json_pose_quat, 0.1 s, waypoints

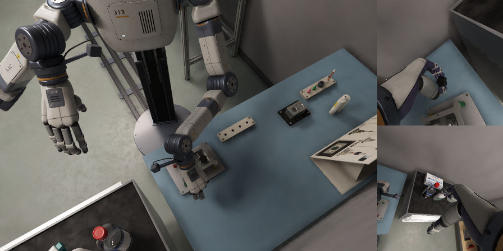R 544 -154 551, 0 0 -100, 100 0 0, 96, tips 15 -12 123, 21 106 124, 4 106 125, -13 107 122, -28 104 102. L 632 103 134, 0 0 -100, -92 -40 -1, 24, tips 15 -29 124, 24 -68 125, 6 -68 125, -10 -43 56, -22 -42 51. Base. Camera 907 81 1156, -47 4 -88, 15 99 -4
{"right": {"position": [0.544, -0.154, 0.551], "rotation": [0.000, -0.707, -0.707, 0.000], "gripper": 0.096, "thumb": [0.015, -0.012, 0.123], "index": [0.021, 0.106, 0.124], "middle": [0.004, 0.106, 0.125], "ring": [-0.013, 0.107, 0.122], "little": [-0.028, 0.104, 0.102]}, "left": {"position": [0.632, 0.103, 0.134], "rotation": [0.002, -0.835, 0.550, -0.002], "gripper": 0.024, "thumb": [0.015, -0.029, 0.124], "index": [0.024, -0.068, 0.125], "middle": [0.006, -0.068, 0.125], "ring": [-0.010, -0.043, 0.056], "little": [-0.022, -0.042, 0.051]}, "base": [0.000, 0.000, 0.000]}

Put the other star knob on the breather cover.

{"left": {"position": [0.587, 0.103, 0.135], "rotation": [0.004, -0.889, 0.457, 0.001], "gripper": 0.010, "thumb": [0.017, -0.048, 0.117], "index": [0.023, -0.058, 0.123], "middle": [0.005, -0.058, 0.121], "ring": [-0.010, -0.042, 0.056], "little": [-0.021, -0.041, 0.052]}}
